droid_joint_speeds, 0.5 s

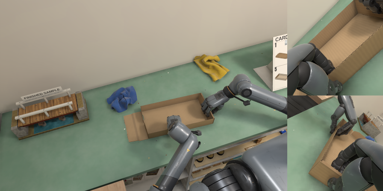R joints 20 42 -31 122 72 -67 -30, 468 -49 33, 3 17 -99, 17 97 17, 5, tips 16 38 122, 25 59 124, 6 60 124, -14 60 120. L joints 4 55 -36 136 18 -66 44, 461 151 20, 6 -2 -100, -95 31 -6, 0, tips 17 -39 123, 24 -51 125, 6 -50 123, -13 -47 120. Torso joints 656. Camera -50 464 1027, 60 -19 -77, -38 -92 -7

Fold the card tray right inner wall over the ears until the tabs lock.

[0.00, 0.00, 0.00, 0.00, 0.00, 0.00, 0.00, 1.00, 0.000, 0.003, 0.000, 0.001, -0.002, -0.001, 0.000, 0.000, 0.000, 0.000, -0.004, -0.002, 0.00, 0.00, 0.00, 0.00, 0.00, 0.00, 0.00, 1.00, 0.000, 0.000, 0.000, 0.000, 0.000, 0.000, 0.000, 0.000, 0.000, 0.000, 0.000, 0.000, 0.000]
